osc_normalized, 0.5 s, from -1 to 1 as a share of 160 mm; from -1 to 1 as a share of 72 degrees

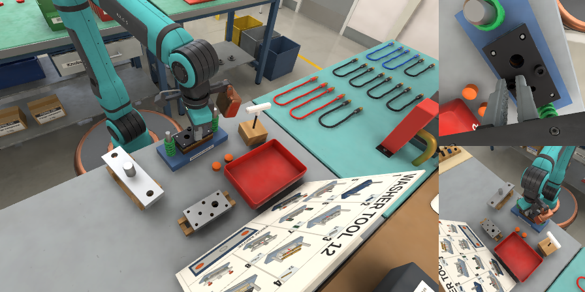R 489 141 74, 0 0 -100, -99 14 0, 12. Camera 892 -63 575, -51 37 -77, 52 85 6

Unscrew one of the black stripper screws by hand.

[0.000, 0.001, 0.002, 0.001, 0.000, 0.597, 0.84]
